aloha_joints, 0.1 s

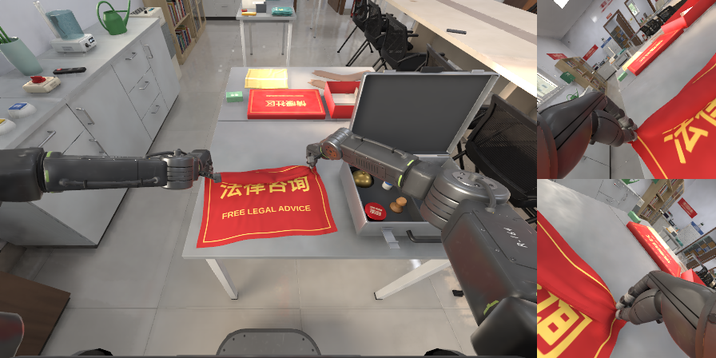R joints 69 29 -86 63 60 -41 26, 673 -156 814, 0 0 -100, 95 30 0, 0, tips 12 31 106, 19 40 105, 6 41 107, -8 34 50, -18 33 46. L joints 92 48 -118 112 23 -56 95, 571 184 892, 24 0 -97, -97 0 -24, 0, tips 12 -30 105, 19 -39 104, 6 -40 106, -8 -36 47, -18 -35 42. Torso joints 712. Base. Head 0 50. Camera 132 0 1378, 64 0 -77, 0 -100 0
[1.612, 0.843, -2.055, 1.947, 0.407, -0.970, 1.665, 0.00, 0.012, -0.030, 0.105, 0.019, -0.039, 0.104, 0.006, -0.040, 0.106, -0.008, -0.036, 0.047, -0.018, -0.035, 0.042, 1.199, 0.506, -1.506, 1.092, 1.050, -0.708, 0.456, 0.00, 0.012, 0.031, 0.106, 0.019, 0.040, 0.105, 0.006, 0.041, 0.107, -0.008, 0.034, 0.050, -0.018, 0.033, 0.046, 0.712, 0.000, 0.000, 0.000, 0.000, 0.871]

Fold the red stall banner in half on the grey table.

[1.612, 0.843, -2.055, 1.947, 0.407, -0.970, 1.665, 0.00, 0.015, -0.058, 0.094, 0.016, -0.029, 0.099, 0.004, -0.029, 0.099, -0.008, -0.036, 0.047, -0.018, -0.034, 0.043, 1.208, 0.613, -1.494, 1.299, 0.904, -0.774, 0.665, 0.01, 0.014, 0.055, 0.096, 0.017, 0.031, 0.100, 0.004, 0.030, 0.100, -0.008, 0.034, 0.048, -0.018, 0.034, 0.044, 0.712, 0.000, 0.000, 0.000, 0.001, 0.871]
